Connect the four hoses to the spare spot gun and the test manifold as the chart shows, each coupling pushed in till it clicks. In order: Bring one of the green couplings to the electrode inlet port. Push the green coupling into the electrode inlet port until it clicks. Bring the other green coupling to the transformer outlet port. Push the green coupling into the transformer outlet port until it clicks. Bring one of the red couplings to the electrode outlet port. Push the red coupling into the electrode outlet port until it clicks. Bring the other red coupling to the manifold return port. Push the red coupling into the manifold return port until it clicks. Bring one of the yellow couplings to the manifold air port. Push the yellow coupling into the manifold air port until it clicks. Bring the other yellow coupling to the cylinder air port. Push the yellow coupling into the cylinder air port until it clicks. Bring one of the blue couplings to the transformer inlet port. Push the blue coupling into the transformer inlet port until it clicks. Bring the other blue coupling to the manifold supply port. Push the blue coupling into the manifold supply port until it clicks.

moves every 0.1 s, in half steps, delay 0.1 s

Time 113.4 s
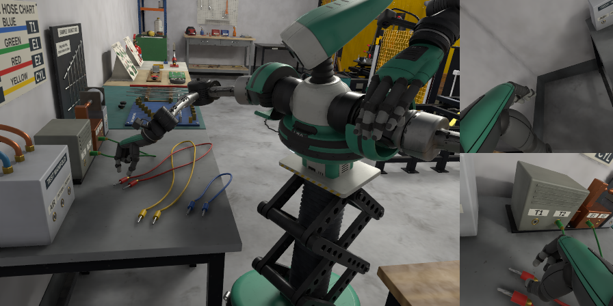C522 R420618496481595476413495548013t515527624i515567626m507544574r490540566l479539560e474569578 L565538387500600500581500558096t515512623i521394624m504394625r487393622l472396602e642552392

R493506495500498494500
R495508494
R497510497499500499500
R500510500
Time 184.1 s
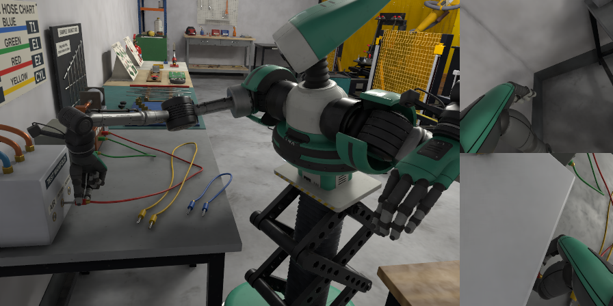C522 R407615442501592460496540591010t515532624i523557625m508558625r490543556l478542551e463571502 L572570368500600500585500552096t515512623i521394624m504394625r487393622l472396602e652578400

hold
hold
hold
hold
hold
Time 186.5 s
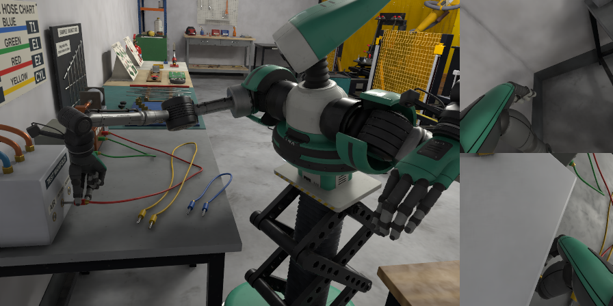C522 R407615442501592460496540591011t516532624i524557625m506558625r490543556l478542551e463570501 L572570368500600500585500552096t515512623i521394624m504394625r487393622l472396602e652578400

R494500500
R493500498
R493500498
R493500498
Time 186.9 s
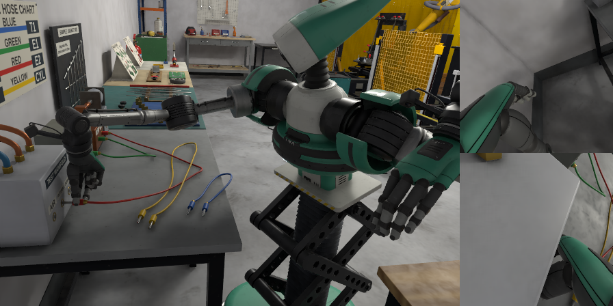C522 R405615442501592460496540591011t515532624i524556625m506558625r490543556l478542551e463569500 L572570368500600500585500552096t515512623i521394624m504394625r487393622l472396602e652578400

R494500500
R494498500
R494498500
R493500498
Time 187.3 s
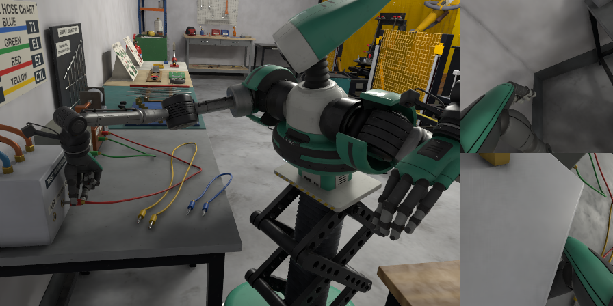C522 R404615442501592460496540591011t515532624i524556625m506558625r490543556l478542551e464568498 L572570368500600500585500552096t515512623i521394624m504394625r487393622l472396602e652578400

R493500498
hold
R500500500
hold
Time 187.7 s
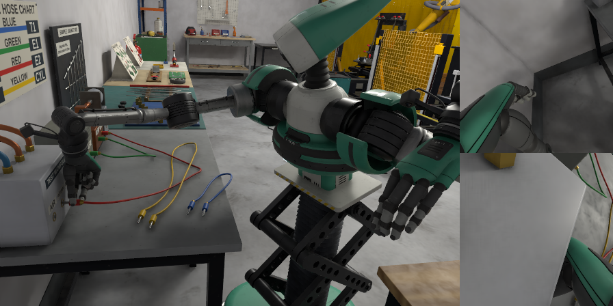C522 R403615442502592460496540591011t515532624i524557625m506559625r490543556l478542551e464567497 L572570368500600500585500552096t515512623i521394624m504394625r487393622l472396602e652578400

hold
hold
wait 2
Rt504528488i497487495m500486493
R497500500t505530487i496486494m500485492
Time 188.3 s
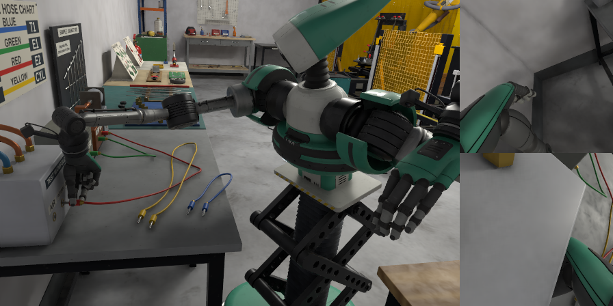C522 R404615442501592460496540591011t515532624i524557625m506559625r490543556l478542551e464568497 L572570368500600500585500552096t515512623i521394624m504394625r487393622l472396602e652578400

R494500500t505531487
R493500498t505530487
R492500499
R492500499
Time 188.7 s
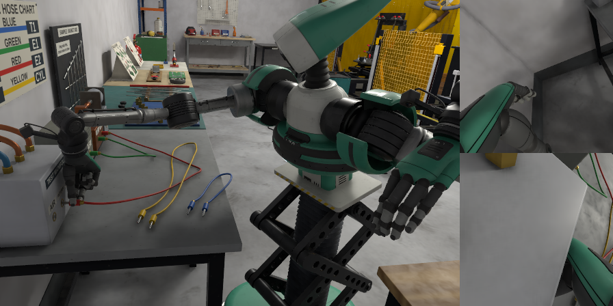C522 R403615442501592460496540591010t514533624i522557625m508558625r490543556l478542551e464567496 L572570368500600500585500552096t515512623i521394624m504394625r487393622l472396602e652578400

R493500498
R493500498
hold
R494500500
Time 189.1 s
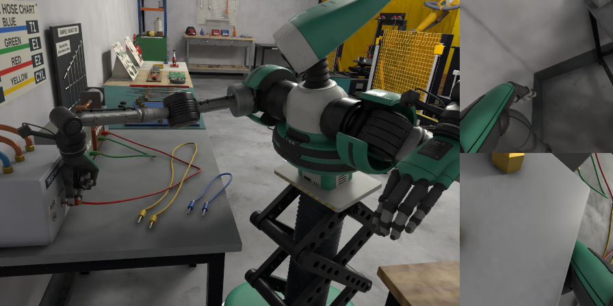C522 R402615442501592460496540591010t514533624i522557625m508558625r490543556l478542551e465566495 L572570368500600500585500552096t515512623i521394624m504394625r487393622l472396602e652578400

R494500500t508530487m497484492
hold
hold
hold
hold
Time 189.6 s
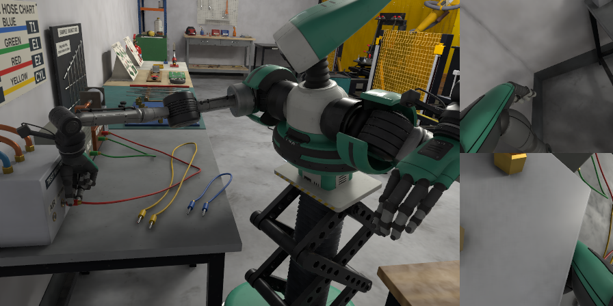C522 R402615441501592460496540591010t514533624i522557625m507558625r490543556l478542551e465565494 L572570368500600500585500552096t515512623i521394624m504394625r487393622l472396602e652578400

hold
R500500500
hold
hold
hold
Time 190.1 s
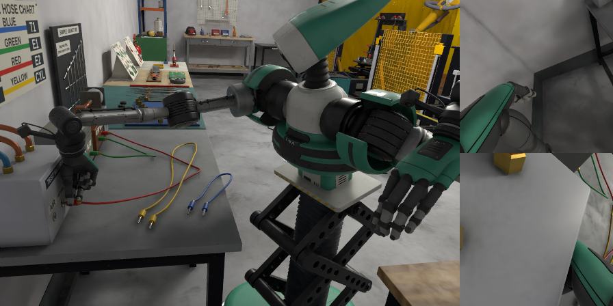C522 R402615441501592460496540591010t514533624i522557625m507558625r490543556l478542551e465566494 L572570368500600500585500552096t515512623i521394624m504394625r487393622l472396602e652578400

R500500500
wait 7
Rt506525491i499489496m498487494
Rt502510498i500496499m499495498
Rt500499500i500501500m501500500
Rm501501500
Rt501499500i499502500m500502500
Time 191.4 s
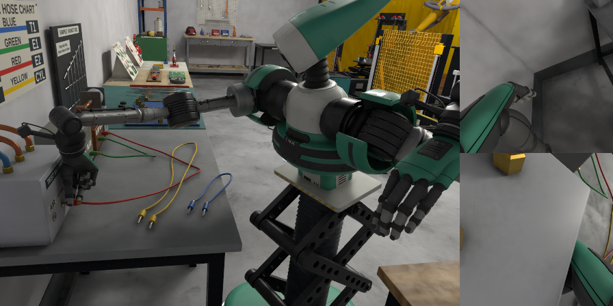C522 R402615441501592460496540591011t514532625i522557625m506559625r490543556l478542551e465566495 L572570368500600500585500552096t515512623i521394624m504394625r487393622l472396602e652578400

Rt501498500i499502500m500502500
Rt501496500i500504500m500504500
hold
Rt500499500i501503500r500498502l500499502
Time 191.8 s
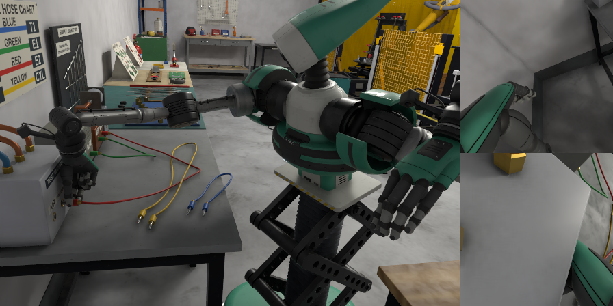C522 R402615441501592460496540591018t515529625i522561625m507562625r490543556l478542551e465566494 L572570368500600500585500552096t515512623i521394624m504394625r487393622l472396602e652578400

Rt500501500i501502500r500497504l500499503
Rm499500500r500498506l501498506
Rt500501500i501501500l500499504
Rt500501500l500500502
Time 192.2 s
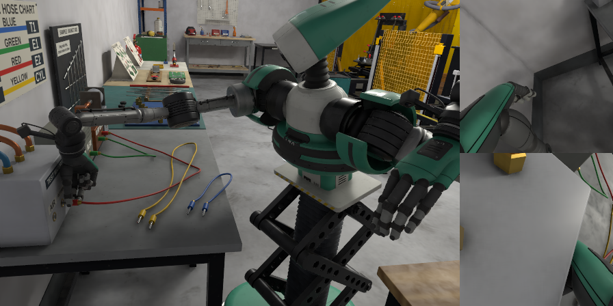C522 R402615441501592460496540591021t515528625i523564625m507564625r490540560l478540554e465566494 L572570368500600500585500552096t515512623i521394624m504394625r487393622l472396602e652578400

Rr500500502l500500502
Rr500500502
R500498500i500501500m500501500r500500502
R501494501r500500502l500500501
R502488506t500499500m500501500r500500502l500500501
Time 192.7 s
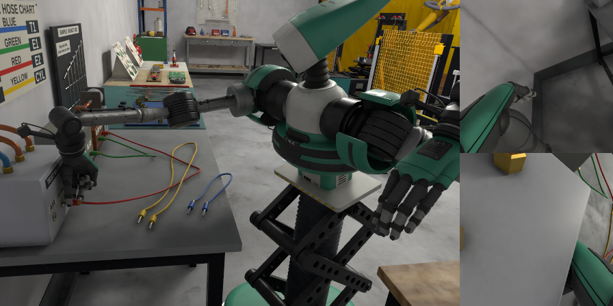C522 R402615441501592460496540591021t515529625i523565625m506565625r490540564l478540558e465566494 L572570368500600500585500552096t515512623i521394624m504394625r487393622l472396602e652578400

R505482509l501499502
R509480510
R512484508501500510500
R514490507502502520500
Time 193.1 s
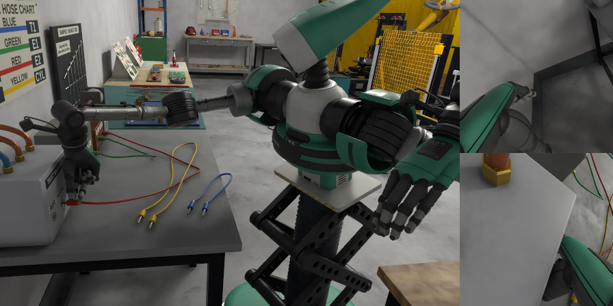C522 R403611443500592460496540591023t515528625i523565625m506565625r490540566l479539560e464566498 L572570368500600500585500552096t515512623i521394624m504394625r487393622l472396602e652578400

R515494505501502526500
R514496504501502526500
R513496502501504526500
R510496502501504526500
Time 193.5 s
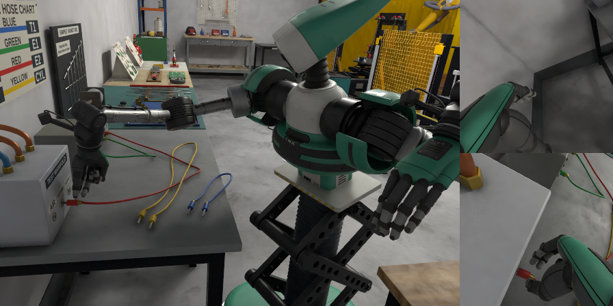C522 R405610444482590461490538592023t515528625i523565625m506565625r490540566l479539560e461573508 L572570368500600500585500552096t515512623i521394624m504394625r487393622l472396602e652578400

R507498502501502523500
R507500502502502520500
R506498500500502516500
R503500500499502511500
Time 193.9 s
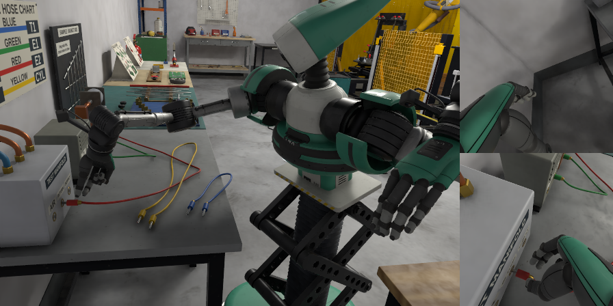C522 R407609444466586462485535593023t515528625i523565625m506565625r490540566l479539560e461576513 L572570368500600500585500552096t515512623i521394624m504394625r487393622l472396602e652578400

R500500500501500507500
R500500500500500503500
hold
hold
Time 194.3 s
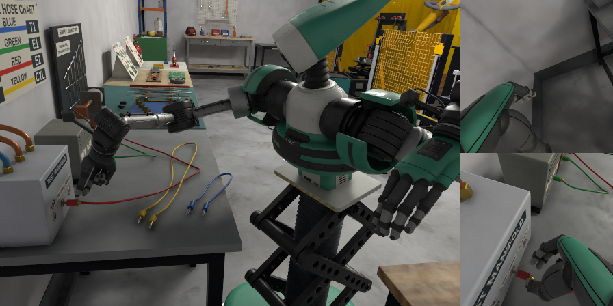C522 R406609444462585462484534593023t515528625i523565625m506565625r490540566l479539560e461577514 L572570368500600500585500552096t515512623i521394624m504394625r487393622l472396602e652578400

Rt500499500i500502500
Rt500492501i499511502m499495496
Rt500478502i497525502m499481479
Rt500468500i495532500m500480464
Rt500470497i493527496m500489461
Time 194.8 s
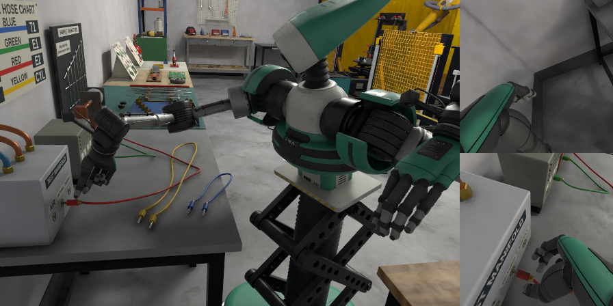C522 R406609444462585462485535593040t515513627i522585628m506551611r490540566l479539560e461577514 L572570368500600500585500552096t515512623i521394624m504394625r487393622l472396602e652578400

Ri498515496m501496476
Ri497506498m501498490
Rm500499494
hold
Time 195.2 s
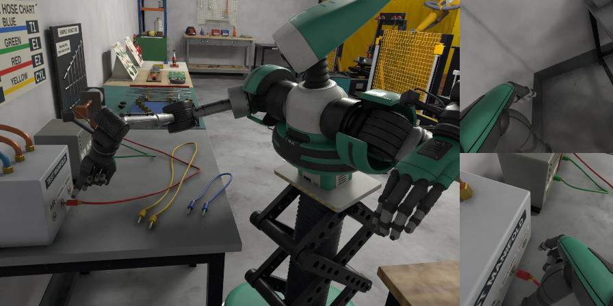C522 R406609444462585462484535593071t515489623i516606624m506543578r490540566l479539560e461577514 L572570368500600500585500552096t515512623i521394624m504394625r487393622l472396602e652578400

Rt500502500
Rt501510501i500494502
Rt501515501i500489502
Rt500514501i499489501
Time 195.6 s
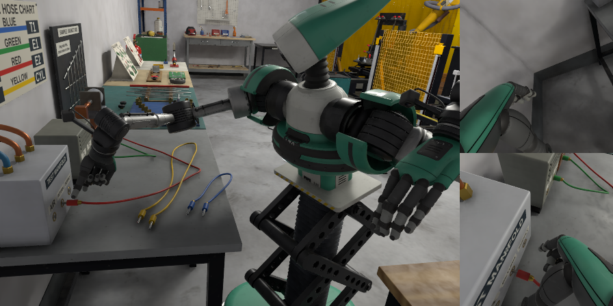C522 R406609444462585462484535593063t515495624i515602625m506543575r490540566l479539560e461577514 L572570368500600500585500552096t515512623i521394624m504394625r487393622l472396602e652578400

Rt500513500i500489500
Rt500513500i500490500
Rt500514500i500489500
Rt500512500i500489500
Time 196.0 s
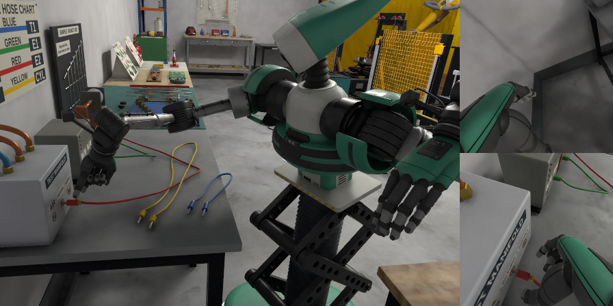C522 R406609444462585462484535593040t515511624i515588626m506543575r490540566l479539560e461577514 L572570368500600500585500552096t515512623i521394624m504394625r487393622l472396602e652578400

Rt500509500i500489500
Rt500508500i500488500
Rt500508500i500487500
Rt500502499i500494499m500500499l500500499
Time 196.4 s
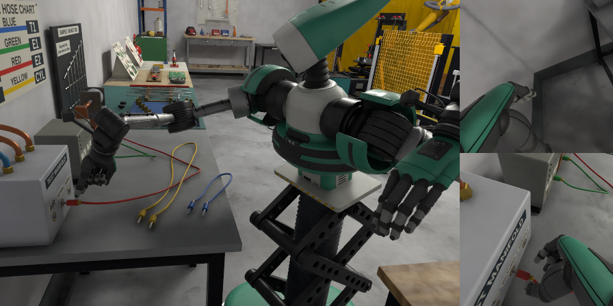C522 R406609444462585462484535593020t515524625i515574626m506543575r490540566l479539560e461577514 L572570368500600500585500552096t515512623i521394624m504394625r487393622l472396602e652578400

Rt501514496i502485496m500500497r500500498l500500498
Rt500501499i500497499m500501500r499500500l500501500
Rt501509498i501489498m500500499r500500499l500500499
Rt500495502i499504502m500500502r500500501l500500501
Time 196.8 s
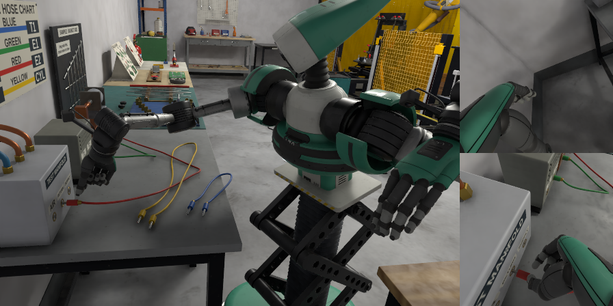C522 R406609444462585462484535593003t516534622i516560624m506543573r490540565l479539559e461577514 L572570368500600500585500552096t515512623i521394624m504394625r487393622l472396602e652578400

Rt500503500i500497500m501500500r500500499l500500499
Rt499495502i499506502m500500501r500500501l500500501
Ri499504501
hold
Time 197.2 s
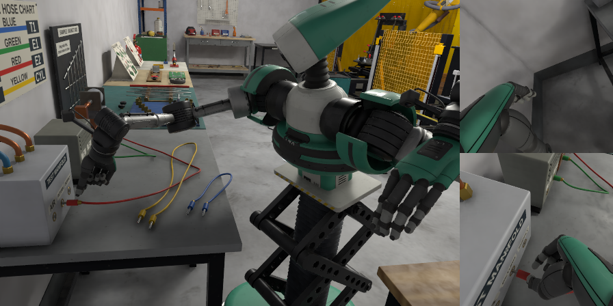C522 R406609444462585462484535593006t515532624i516562625m506543574r490540566l479539559e461577514 L572570368500600500585500552096t515512623i521394624m504394625r487393622l472396602e652578400

hold
R501504499
R503508497
R503514495
R503520495
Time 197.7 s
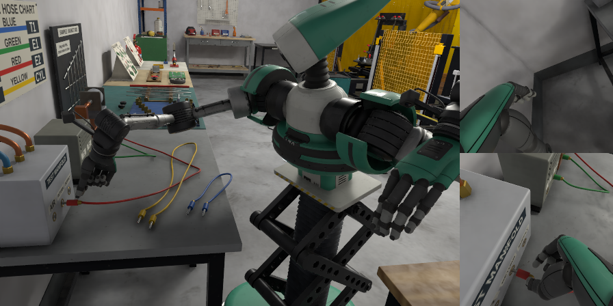C522 R407610444462585462484535593009t515530625i515564626m506544574r490540566l479539560e461577514 L572570368500600500585500552096t515512623i521394624m504394625r487393622l472396602e652578400

R503520495
R503516495
R502512496
R503510497e499498499
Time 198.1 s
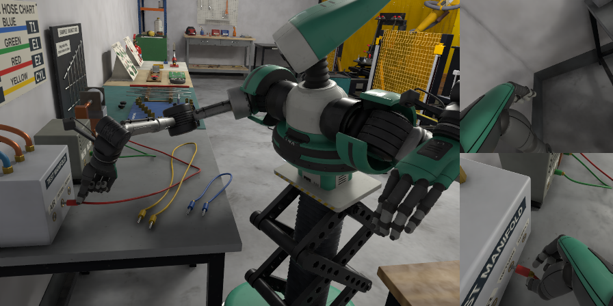C522 R407614443462585462484534593009t515530625i515564626m506544574r490540566l479539560e462579513 L572570368500600500585500552096t515512623i521394624m504394625r487393622l472396602e652578400

hold
R500500500
hold
Rt500506500i500494500
hold
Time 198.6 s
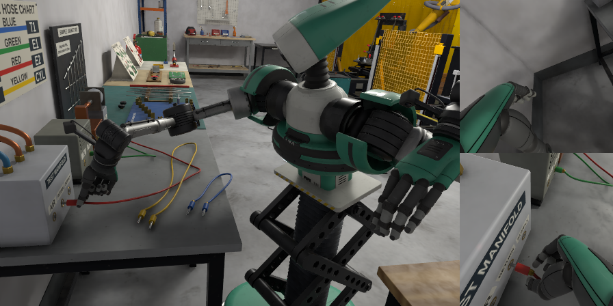C522 R408616442462585462485535593009t515530625i515564626m506544574r490540566l479539560e462579513 L572570368500600500585500552096t515512623i521394624m504394625r487393622l472396602e652578400

Rt500506500i501493500
Rt500501500i501493500
Ri501494500
Rt501507498i501494498
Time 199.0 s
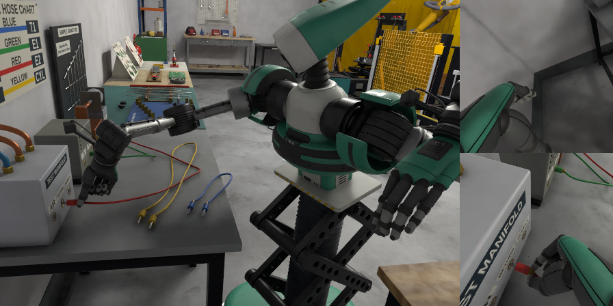C522 R408616442462585462484535593001t515534625i516557626m506543574r490540566l479539560e462579513 L572570368500600500585500552096t515512623i521394624m504394625r487393622l472396602e652578400

Rt501514496i502488495m500500498r500500498l500500498
Rt502520494i503484493m500500497r500500497l501500497
Rt502520494i503482493m500500497r500500497
Rm500500497r500500497l501501497
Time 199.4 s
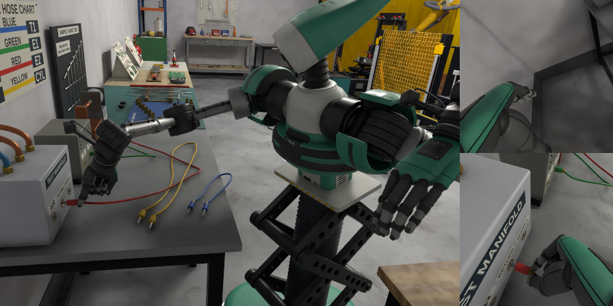C522 R408616442462585462484535593000t515535625i516555626m506544572r490540564l479539558e462579513 L572570368500600500585500552096t515512623i521394624m504394625r487393622l472396602e652578400

Rt502520493i504481492m500500497r500500497
Rm500500497r500500497l500500498
Rm500500497r500500497l500500498
Rm500500497l500500498
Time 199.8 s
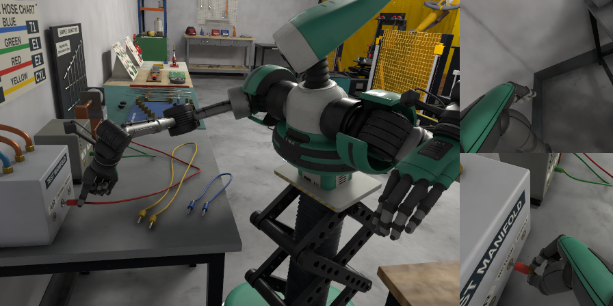C522 R408616442463585462485534593000t516536625i521556626m506544569r490540561l479540555e462579513 L572570368500600500585500552096t515512623i521394624m504394625r487393622l472396602e652578400

Rm500500497r500501497l500501498
R492498499t502527488i499474487m500500497l500501498
R485498498t502529487i499473486m500501498
R482498497i501472486m500501498r500501499l500501499
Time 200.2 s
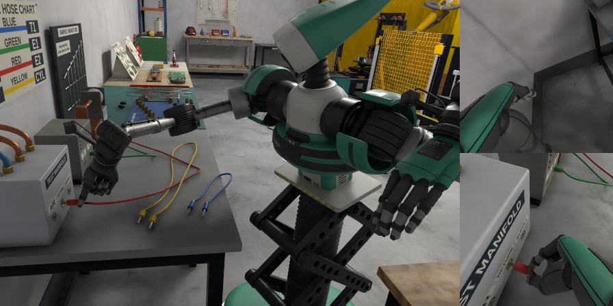C522 R408616442463585462485534593000t515536625i520555626m506544565r490541558l479541552e462579513 L572570368500600500585500552096t515512623i521394624m504394625r487393622l472396602e652578400

R483498499
Rr499501499
R483500499r499501499
hold
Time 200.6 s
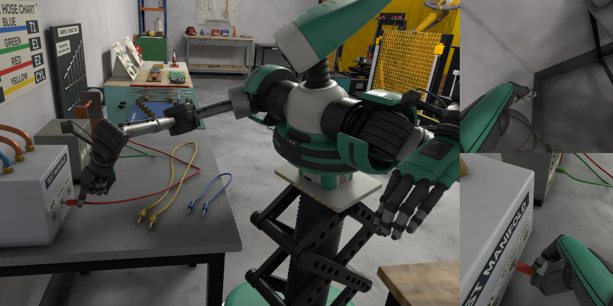C522 R407616442463585462485534593000t511538624i516556626m506545563r490542557l478542551e462578512 L573570368500600500585500552096t515512623i521394624m504394625r487393622l472396602e652578400

R483500499r500501499
R482500500
R482500500
R479500500
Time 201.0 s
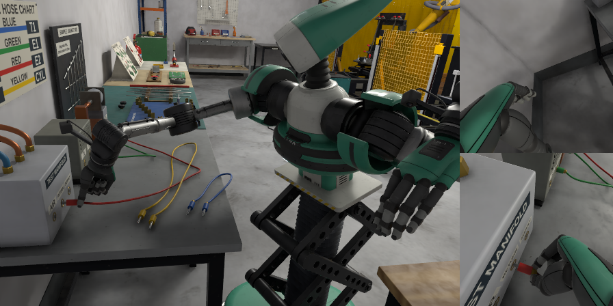C522 R406616442463585462485534593000t510538624i516556626m506545563r490543556l478542551e462578511 L573570368500600500585500552096t515512623i521394624m504394625r487393622l472396602e652578400

hold
hold
hold
R479500500
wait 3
R479500500
hold
hold
R477500501
hold
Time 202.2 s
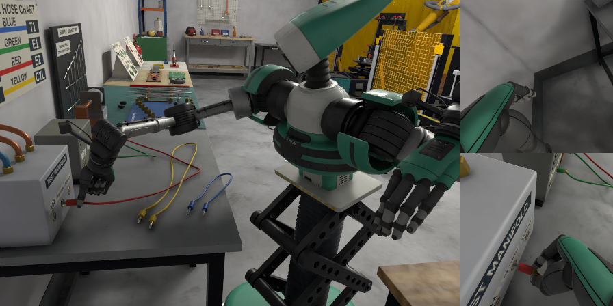C522 R406616442464585463485534593000t510538624i516556626m506545563r490543556l478542551e462578511 L573570368500600500585500552096t515512623i521394624m504394625r487393622l472396602e652578400

hold
hold
hold
hold
hold
hold
hold
R477500499
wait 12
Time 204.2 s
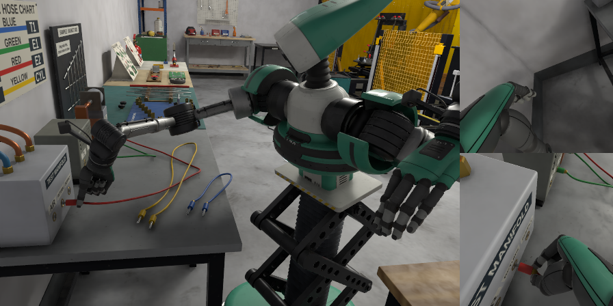C522 R406616442464585463485534593000t510538624i516556626m506545563r490543556l478542551e462578510 L573570368500600500585500552096t515512623i521394624m504394625r487393622l472396602e652578400

R477500501
hold
hold
R480500502
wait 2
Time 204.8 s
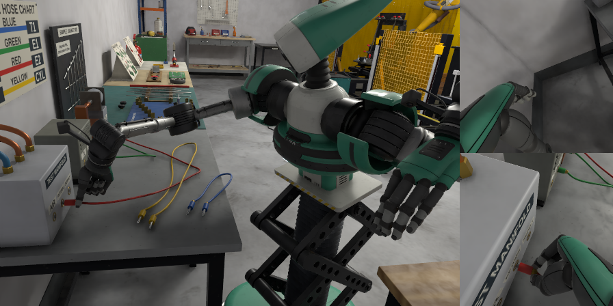C522 R405616441464585462485534593000t510538624i516556626m506545563r490543556l478542551e462578510 L573570368500600500585500552096t515512623i521394624m504394625r487393622l472396602e652578400

hold
R479500500
hold
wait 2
R480500502
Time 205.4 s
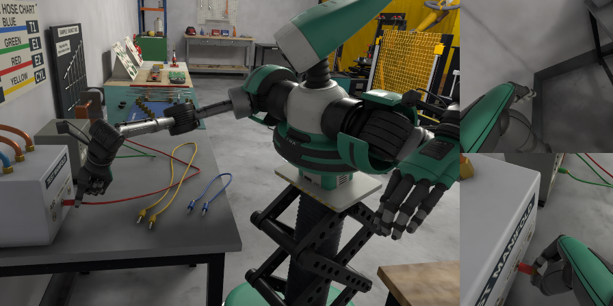C522 R405616441464585463485534593000t510538624i516556626m506545563r490543556l478542551e462578510 L573570368500600500585500552096t515512623i521394624m504394625r487393622l472396602e652578400

hold
R479500500
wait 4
R493502501499500501500
R489500502500500503500
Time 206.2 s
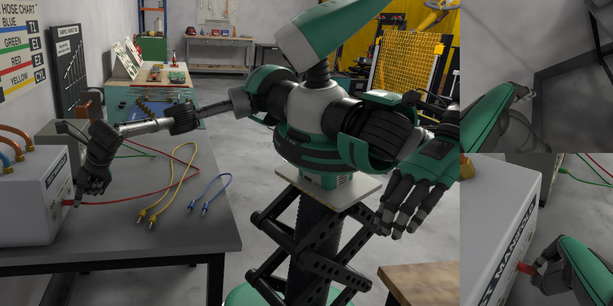C522 R404616441463585463485534593000t510538624i516556626m506545563r490543556l478542551e462577510 L573570368500600500585500552096t515512623i521394624m504394625r487393622l472396602e652578400

R487500503500500503500
hold
hold
hold
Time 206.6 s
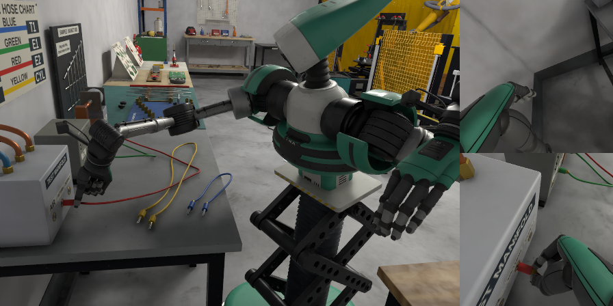C522 R404616441463585462485534593000t510538624i516556626m506545563r490543556l478542551e462578510 L573570368500600500585500552096t515512623i521394624m504394625r487393622l472396602e652578400

hold
R483500502
R482500500
R480498502
R479500500
R479500500
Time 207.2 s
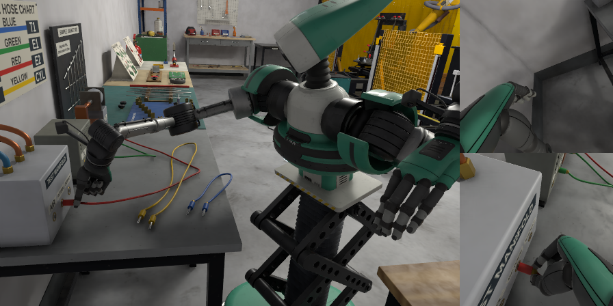C522 R404616441463585463485534593000t510538624i516556626m506545563r490543556l478542551e462578510 L573570368500600500585500552096t515512623i521394624m504394625r487393622l472396602e652578400

R477500501
hold
hold
R479500500
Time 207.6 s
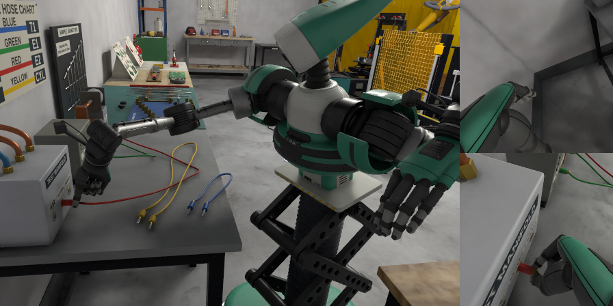C522 R404616441463585463485534593000t510538624i516556626m506545563r490543556l478542551e462577509 L573570368500600500585500552096t515512623i521394624m504394625r487393622l472396602e652578400

R476500500
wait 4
R476500500
hold
hold
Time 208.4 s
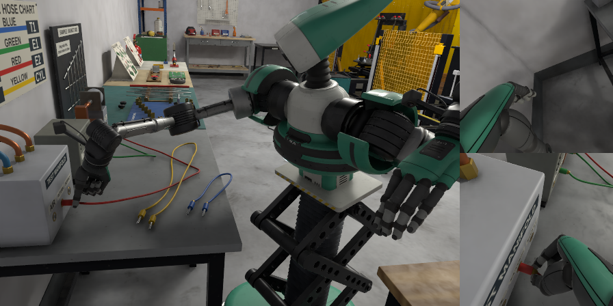C522 R403616441464585463485534593000t509539623i516556626m506545563r490543556l478542551e463577509 L573570368500600500585500552096t515512623i521394624m504394625r487393622l472396602e652578400

R479500500
R484500503
R490500504
R494500502
R500500503
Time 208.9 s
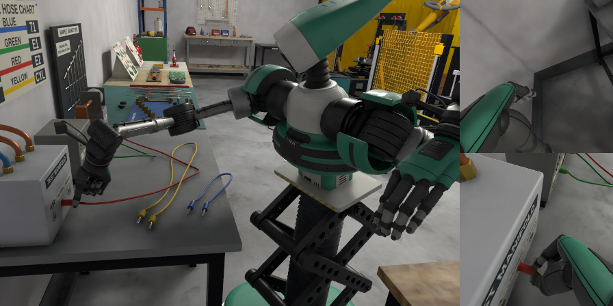C522 R404616441463585463485534593000t510539624i516556626m506545563r490543556l478542551e462578510 L573570368500600500585500552096t515512623i521394624m504394625r487393622l472396602e652578400

R504498504
R507498505
R507498505
R507498505
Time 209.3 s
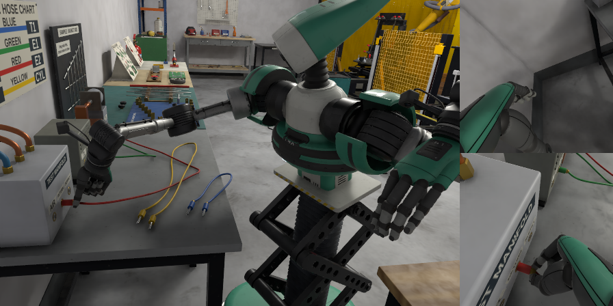C522 R404616441462585462485535593000t512538624i517555626m506545563r490543556l478542551e462578511 L572571368500600500585500552096t515512623i521394624m504394625r487393622l472396602e652578400

hold
hold
R504498504
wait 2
R501498501500500500500
hold
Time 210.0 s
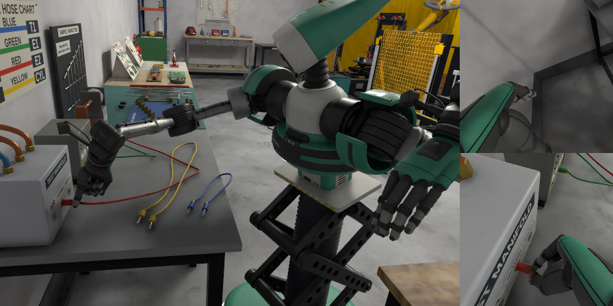C522 R404616441462584462485535593000t513538624i517555626m506545563r490543556l478542551e462578511 L572571368500600500585500552096t515512623i521394624m504394625r487393622l472396602e652578400

hold
hold
R501498501
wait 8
Rt505520492i504480490m500500502r500499502l500500501
R500498500t503504498i500496497m500500504r500499504l501498503
Rt503492500i499509499m500499509r500498508l501498507
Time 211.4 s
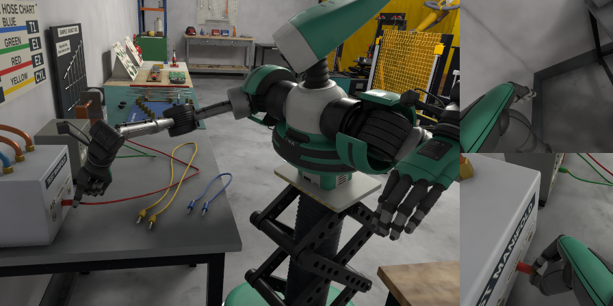C522 R404616441462585462485535593000t512538624i516555626m506545564r490542557l478542552e462578511 L572571368500600500585500552096t515512623i521394624m504394625r487393622l472396602e652578400

R501498501t503489501i499511500m500499505l500499504
Rt502489501i499511500m500500503r500500504l500500502
Rt501495500i500505500m500500502r500500502l500500502
Rt500499500i500501500r500500502
